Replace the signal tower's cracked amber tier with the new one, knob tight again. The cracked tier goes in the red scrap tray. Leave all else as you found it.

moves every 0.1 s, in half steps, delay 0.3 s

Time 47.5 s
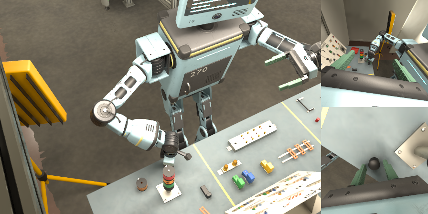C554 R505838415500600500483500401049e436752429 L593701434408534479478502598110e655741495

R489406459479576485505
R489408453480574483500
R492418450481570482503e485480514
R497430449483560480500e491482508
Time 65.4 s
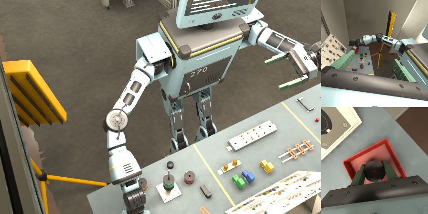C554 R470840334500592461400500501048e448759422 L593701434408534479478502598110e655741495

hold
hold
R500496500
R500484506
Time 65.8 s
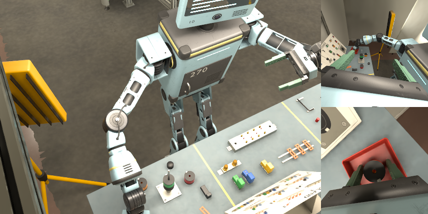C554 R470841334500592461400500501065e448759422 L593701434408534479478502598110e655741495

R500470513
R499456518
R500446527500502500505
R502444549500504500500
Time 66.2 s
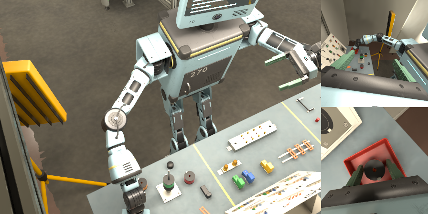C554 R470838335500592461400500501065e447758423 L593701434408534479478502598110e655741495

R502448570502508501500
R502462584502510501500
R506476592502508499500
R509488595502508499500
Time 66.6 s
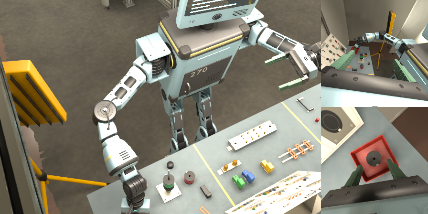C554 R470827343498592461400500503070e438752428 L593701434408534479479502598110e655741495

R509494595500510500504
R508504597500510500500
R506514596502510499500
R503524593502508499500
